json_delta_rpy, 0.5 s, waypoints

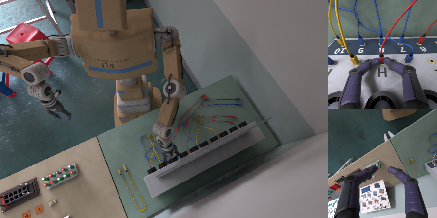R 370 -300 1175, 20 -5 -98, 26 97 0, 25, tips 0 -21 146, 0 21 146. L 618 244 924, 43 17 -89, -36 93 0, 6, tips 0 10 145, 0 -12 144. Base. Camera 730 169 2144, -34 4 -94, 11 99 1

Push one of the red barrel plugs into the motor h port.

{"right": {"position": {"x": 0.3, "y": 0.0, "z": 0.1}, "rotation": {"roll": 0.0, "pitch": -0.1, "yaw": 0.0}, "thumb": {"thumb_x": 0.0, "thumb_y": -0.5, "thumb_z": -0.1}}, "left": {"position": {"x": 3.0, "y": 1.1, "z": 0.1}, "rotation": {"roll": 0.0, "pitch": -0.4, "yaw": 0.1}, "grip": 0.10, "thumb": {"thumb_x": 0.0, "thumb_y": 4.9, "thumb_z": 0.2}, "index": {"index_x": 0.0, "index_y": -4.4, "index_z": 0.2}}}
